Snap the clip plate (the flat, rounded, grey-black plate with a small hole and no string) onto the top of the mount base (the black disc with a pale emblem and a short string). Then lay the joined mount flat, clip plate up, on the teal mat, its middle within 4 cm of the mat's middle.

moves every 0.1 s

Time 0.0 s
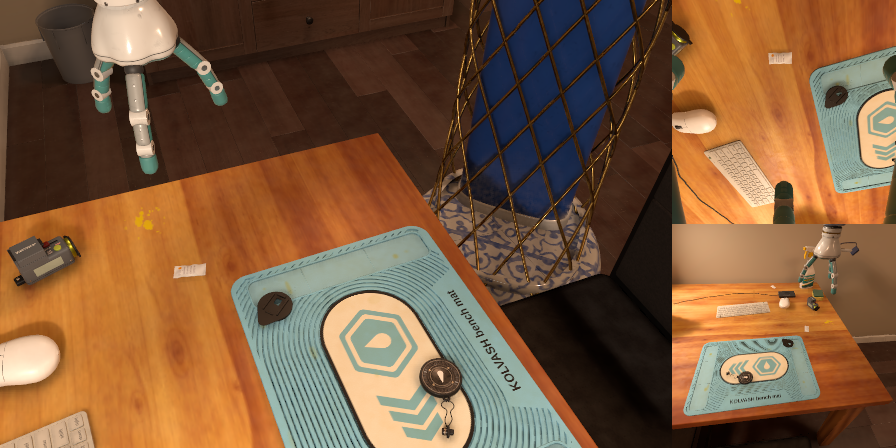C545 R446606400500600500591500459142t500418647i571541647m429541647e467536463

R501499501
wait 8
R503499499t500501500i499500500m501500500
R510503494500498500500t500512500i490494500m510494500
R520508488500495500500
R531517481500491500500t500510499i491495499m509495499
R538526476500488501500t500507499i491495499m509495499
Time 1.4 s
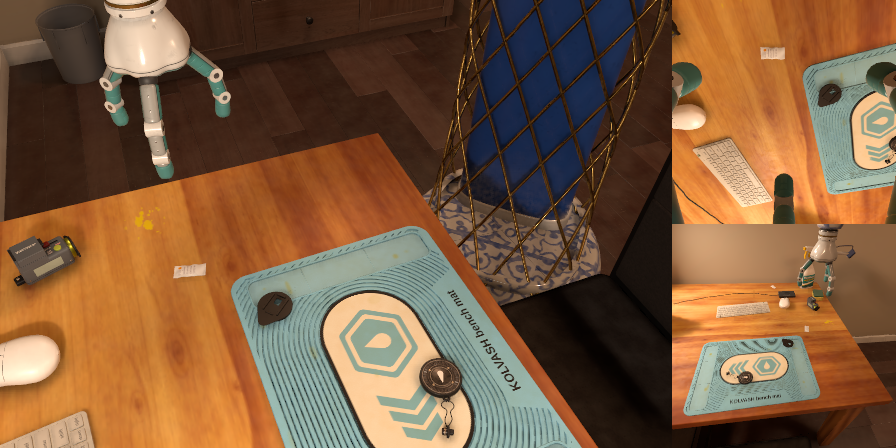C545 R451608397501600500593500463123t500430647i560535647m440535647e470537460

R541535474500486501500t500506500i490495500m510495500
R541541475500486501500t500505500i490494500m510494500
R538546477500486500500t500506500i489494500m511494500
R536548477499486500500t500507500i490494500m510494500
R534551479499485500500t500508500i490494500m510494500
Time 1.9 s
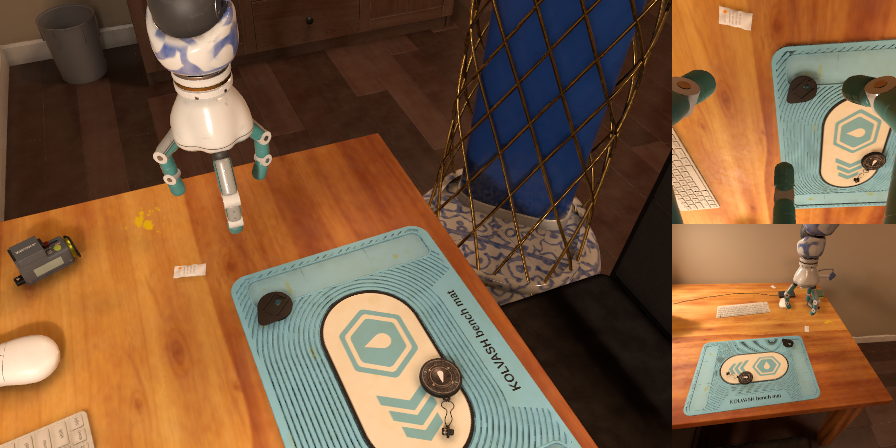C545 R467626386500600501598500483093t500440646i545526647m455526647e481545450

R532552481499486500500t500509500i490494495m510494495
R529552482499486501500t500509500i490494492m510494492
R526549483499487501500t500509500i489493487m511493487
R521542487499489501500t500511495i496497494m504497494
R516532490499491501500t500512492i496498494m504498494
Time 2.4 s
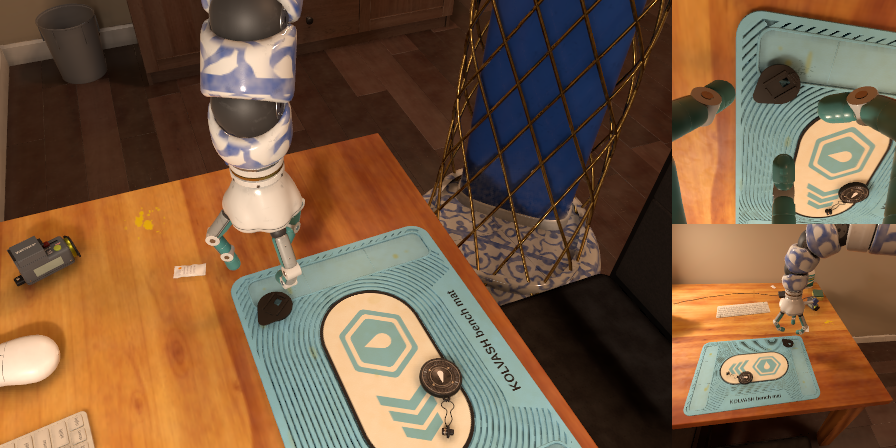C545 R479648379500600501600500502059t500455645i529517635m471517635e489555440

R510518495t500512489
Rt500506494
R502502501t500503496
Rt500502497
Rt500502499i499499500m501499500
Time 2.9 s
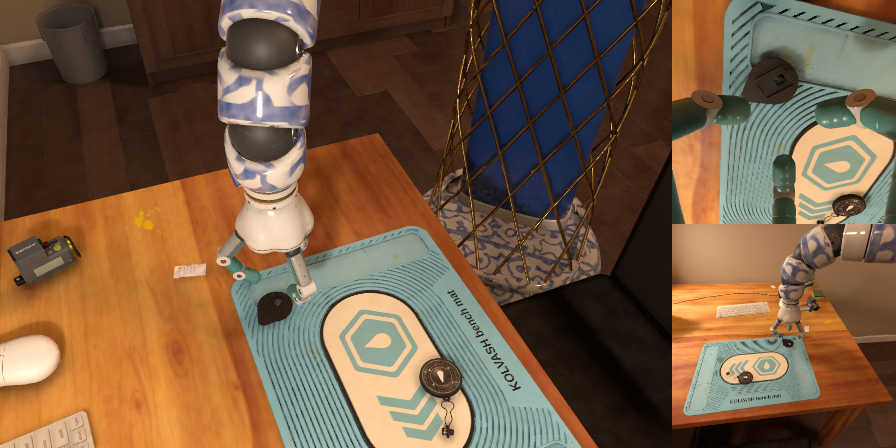C545 R481652377500600500600500507049t500467635i527516632m473516632e491558439

Rt500502501i495497498m505497498
Rt500499501i501500500m500500501
Rt500500499i500500499m501500500
R502498501t500500498i502501501m498501501
Rt500501498i501501501m498501500
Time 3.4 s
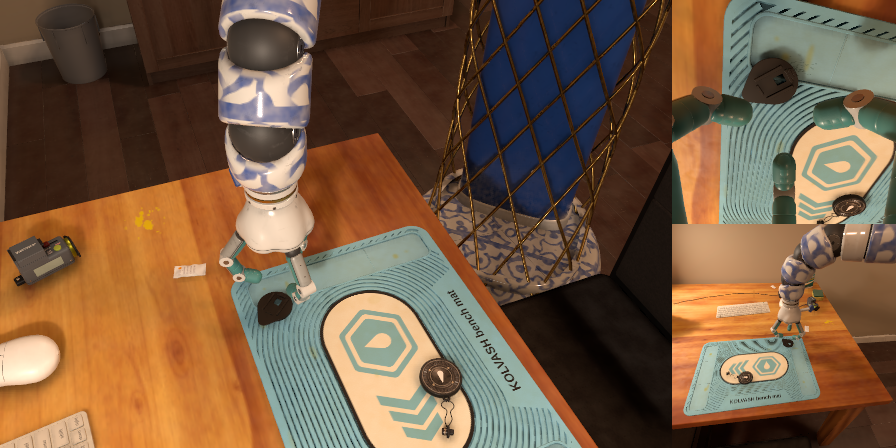C545 R481652377500600500600500507046t500468633i527515632m474515633e491558439

hold
hold
hold
R499507500500502500500
R496515500500504500500
R493526501500507500500
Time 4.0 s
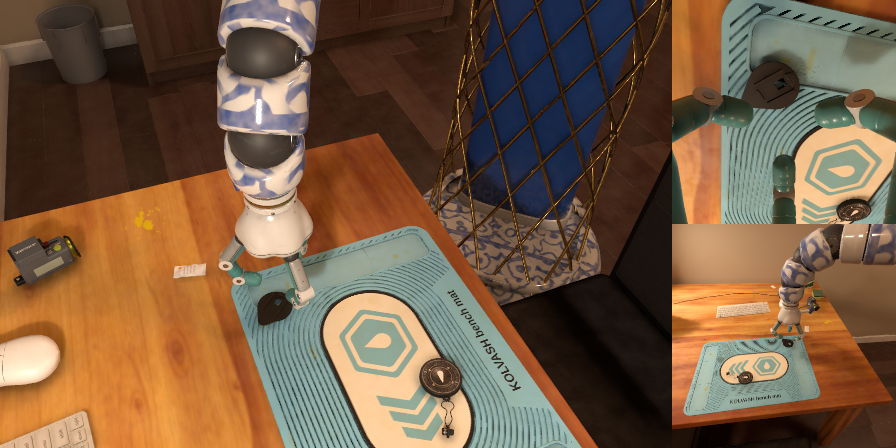C545 R481654377500600500600500505047t500468633i527516633m472516633e491559438

R492531501500508500500
R495529501499506500500
R497523501
R499516500
R500512500
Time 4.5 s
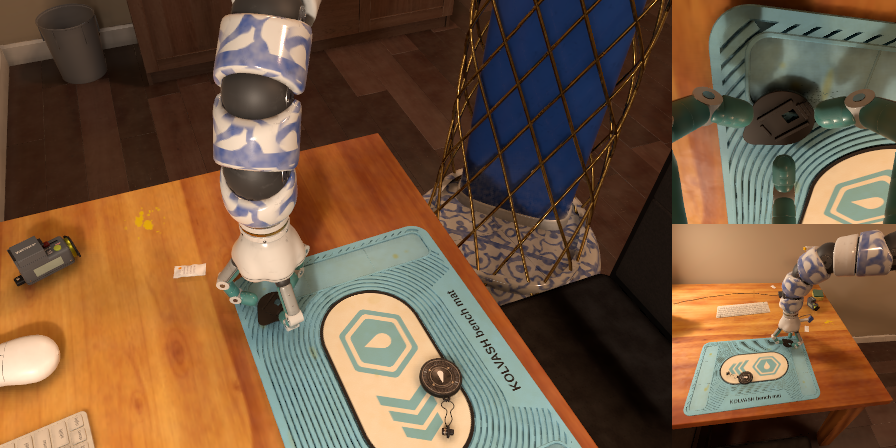C545 R478666377500600500600500498047t500468633i527516633m472516633e489565436

R500507500500500501500
hold
R501500501
hold
hold
R501499501t500504500i496497500m504498500
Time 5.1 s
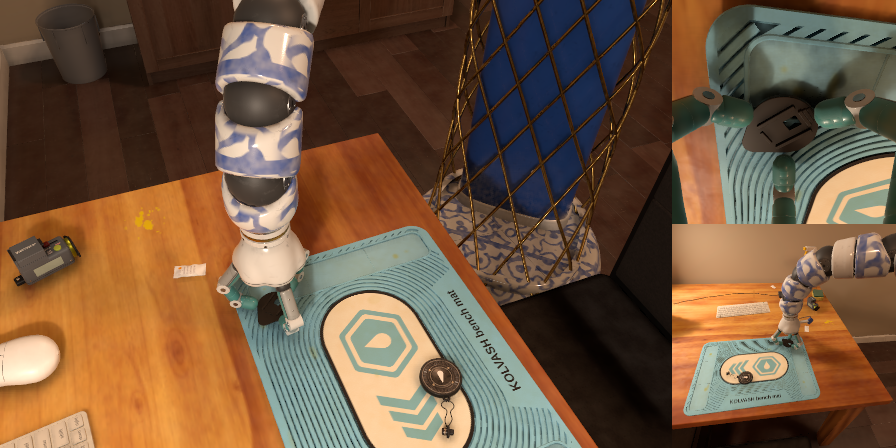C545 R478668377500600500600500498047t500469633i527516633m472516633e490566436

hold
Ri496497500m504498500
Ri499499499m501499499
Rt500505498i496498498m504498498
Ri495497497m505497497
Rt500506497
Ri494496497m506496497
Rt500507497i493496497m507496497
Ri492495496m508495496
R501497501
R502493501
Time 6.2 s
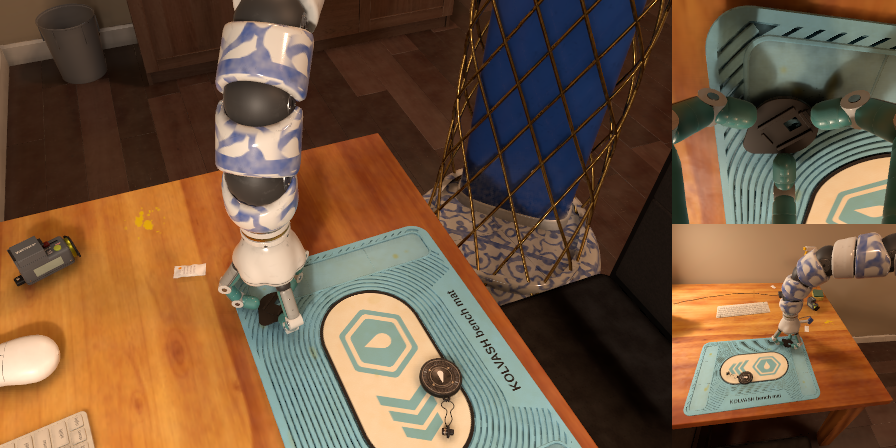C545 R478668377500600500600500498043t500471633i525514633m474515633e490566436

R503486500
R506479498
R515477493
R528478485
R541483477
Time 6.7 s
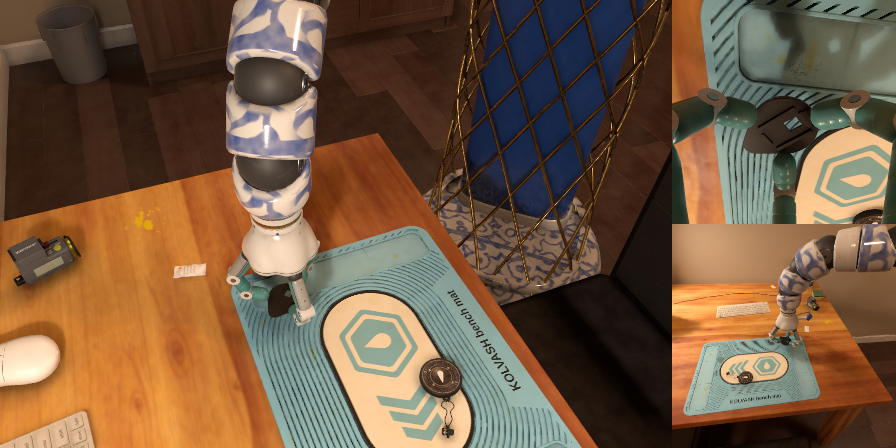C545 R484660374500600500600500498043t500471633i525514633m474515633e492562436

R552487471
R558491469
R562493467
R563494467
R563495467
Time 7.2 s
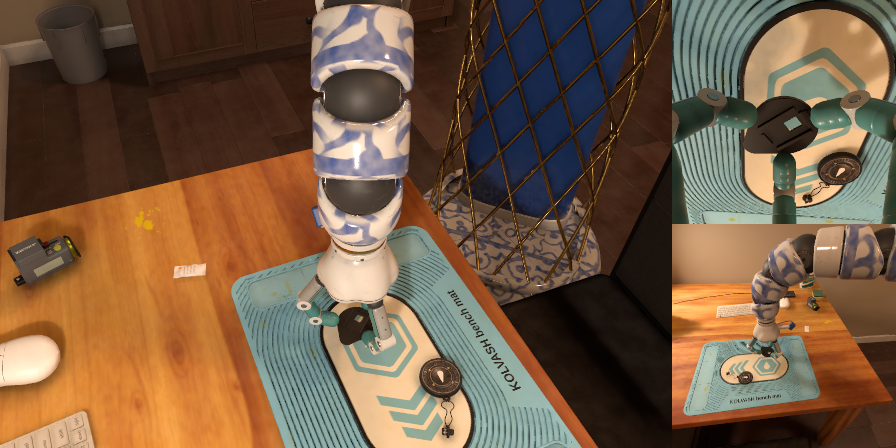C545 R508657361500600500600500497043t500471633i525514633m475515633e508562425

R562495467
R562495468
R555495471
R545496477
R531497485
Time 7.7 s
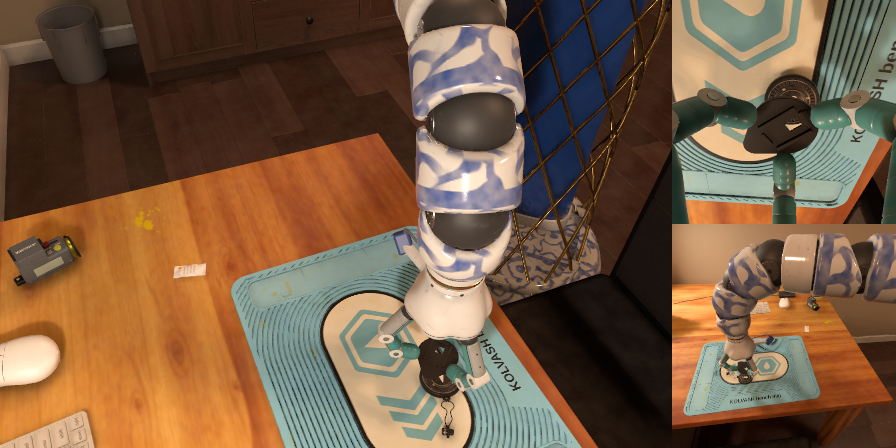C545 R531655349500600500600500498043t500471633i525514633m475515633e526565413

R517498492
hold
hold
hold
hold
R498507504
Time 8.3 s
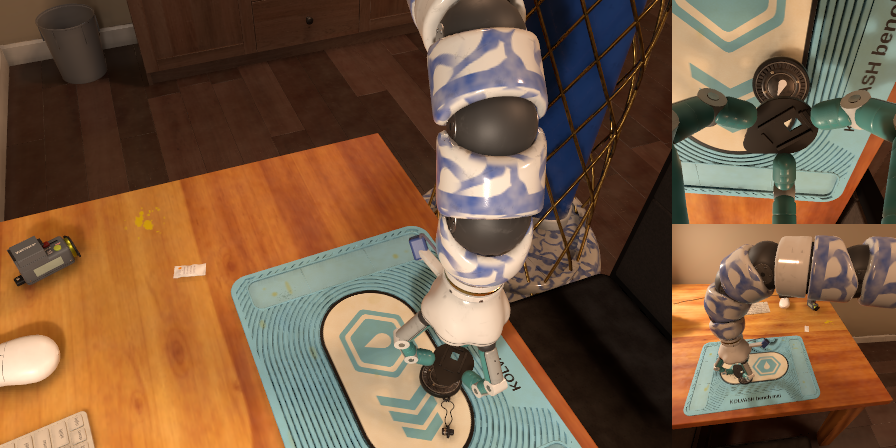C545 R533655347500600500600500498043t500471633i525514633m475515633e530566411

R496515506
R495523507
R496524506
R498521504
R500516503
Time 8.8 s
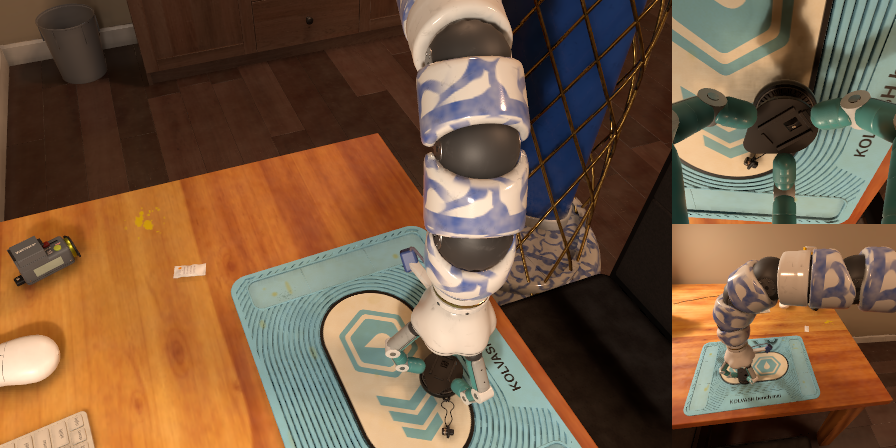C545 R531663349500600500600500498043t500471633i525514633m475515633e528570412

R501511502
R502509501
hold
R501503501
R501498501
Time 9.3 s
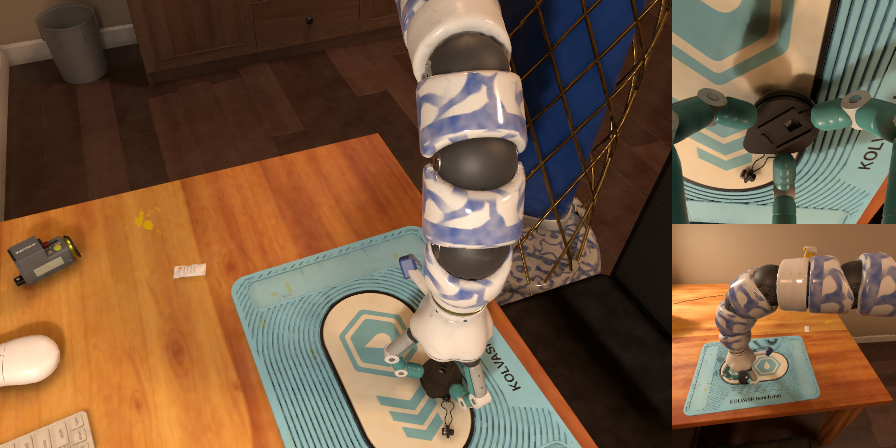C545 R531666350500600500600500498043t500471633i525515632m474515633e529572412

R500492501
R500484501
R501478501
R502482501
hold
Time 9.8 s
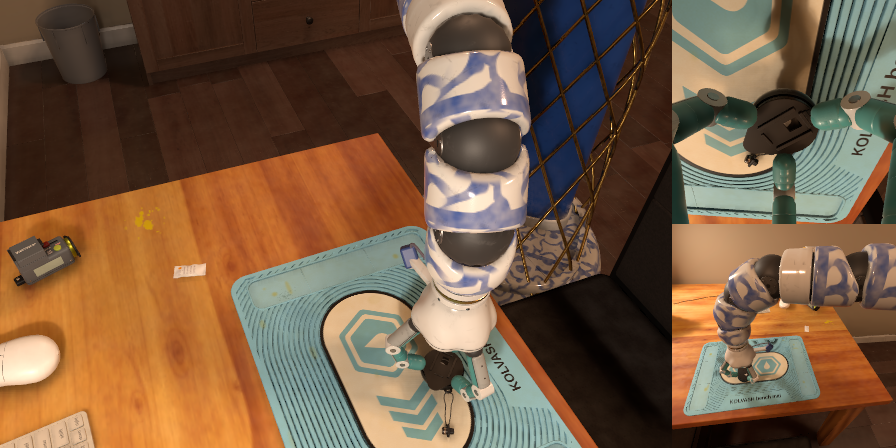C545 R531661350500600500600500498043t500471633i525515633m474515633e528568413

hold
hold
hold
R490500503
R480503506t500508496i493495497
